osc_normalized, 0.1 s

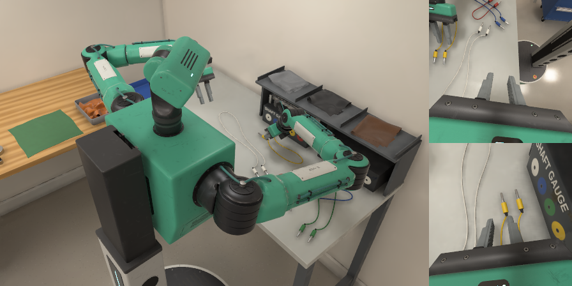R 636 136 897, 9 58 -81, 99 -10 4, 26. L 435 318 1070, -11 -58 -81, -99 17 1, 29. Base. Camera -351 -667 1891, 49 59 -64, 76 -64 0

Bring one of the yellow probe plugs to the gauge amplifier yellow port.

[0.021, 0.035, -0.024, 0.004, -0.005, 0.009, 0.52, 0.000, 0.000, 0.000, 0.000, 0.000, 0.000, 0.48, 0.000, 0.000, 0.000]
